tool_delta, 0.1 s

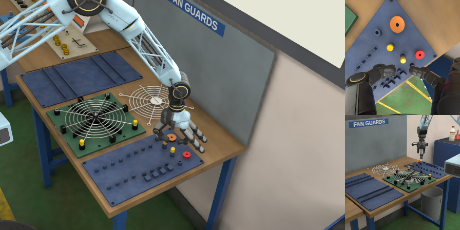R 118 1082 1156, 4 100 -1, 98 -4 -18, 31, tips 0 -28 158, 30 125 157, 0 26 160, -30 122 159. Camera 1164, 7 63 77, 99 -11 0

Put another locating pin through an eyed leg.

R501504521499500499499t500500500i500500500m500500500r500503497
